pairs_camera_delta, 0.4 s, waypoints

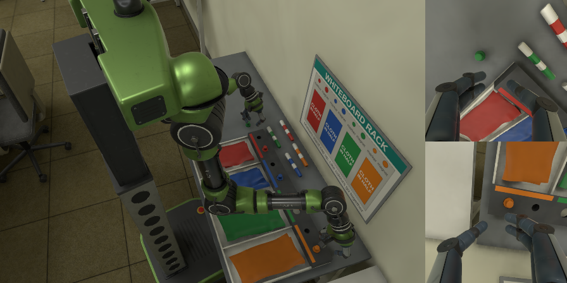R 415 365 1099, 5 62 79, -53 -65 55, 29, tips 0 -24 146, 12 23 147, -12 23 146. L 194 -97 1522, 6 62 78, 81 43 -40, 36, tips 0 27 145, 12 -25 147, -12 -26 146. Base. Camera 1227, -6 -62 -78

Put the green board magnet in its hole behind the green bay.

R: position x=+0 y=+0 z=+0 grip=-1 index index_x=+0 index_y=+0 index_z=+1 middle middle_x=+0 middle_y=+0 middle_z=+1 | L: position x=-13 y=-23 z=+48 rotation rx=-0.1 ry=-1.9 rz=-2.3 grip=+1 thumb thumb_x=+0 thumb_y=+1 thumb_z=+0 index index_x=+0 index_y=+0 index_z=+0 middle middle_x=+0 middle_y=-1 middle_z=+0 | base forward=+0 left=+0 turn_left=+0.0
